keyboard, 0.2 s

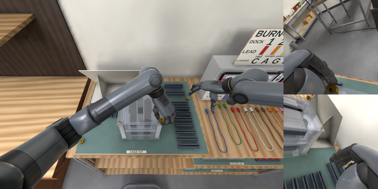R 291 511 375, 0 100 0, -64 0 76, 96, tips 17 -13 122, 29 106 123, 6 106 125, -18 107 121. L 89 539 280, -1 100 -1, -71 0 70, 16, tips 17 -30 123, 25 -61 125, 6 -63 124, -13 -57 121. Base. Head -1 52. Camera 773, 0 78 62, 100 0 0

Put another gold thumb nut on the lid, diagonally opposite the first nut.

L> f3 e1 x15
